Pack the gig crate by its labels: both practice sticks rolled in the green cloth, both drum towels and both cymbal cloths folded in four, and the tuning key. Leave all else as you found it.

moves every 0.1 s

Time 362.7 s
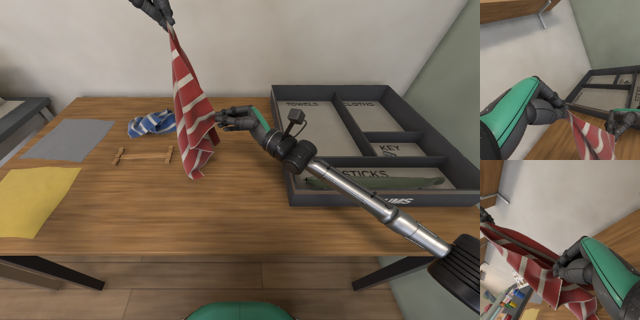C548 R488574352401502511511490599000t514544625i520553626m503549626r487547622l472549610e591585264 L463524362549586514442545432000t514460626i523451625m504450627r487454622l472451609e394545281 E500543

R517489501507513498500 L498499500500493501500
R516488501507512497500 L498499500500493501500
R515487501507511496500 L498499499500493501500
R514487501506510496500 L498500499500492501500
R514487502507510495500 L499500499500492501500
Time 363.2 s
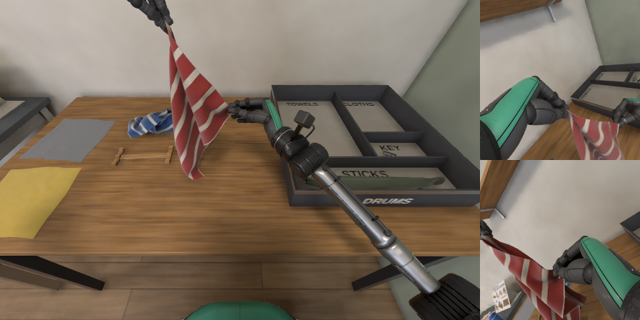C548 R496569354405506531529477593000t514544625i520553626m503549626r487547622l472549610e584596253 L462524362545587521450544425000t514460626i523451625m504450627r487454622l472451609e392544278 E500543

R515486502507509494500 L499501499500492501500
R516484502507509492500 L498502499500491501500
R515483502507508491500 L498502499500491501500
R514483503506508490500 L498503499500491500500
R514483503505507489500 L498503500499490500500
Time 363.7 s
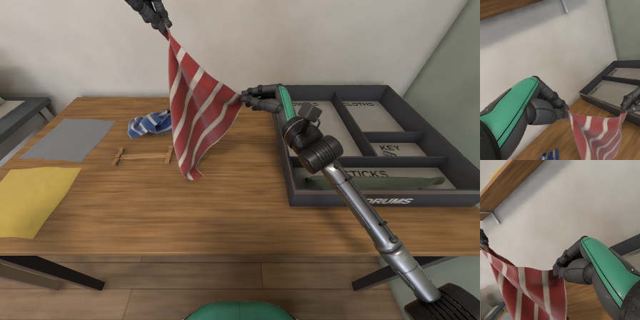C548 R504561356412516546537462585000t514544625i520553626m503549626r487547622l472549610e581598250 L461526362541587527462543418000t514460626i523451625m504450627r487454622l472451609e389544276 E500543

R514482504505507488500 L498504500499490501500e495495495
R513482504504506487500 L499503499499491501500
R511482503503505486500 L499503498500491501500
R509483502502505486500 L498504499499491501500
R506483502501504485500 L499504499499491501500
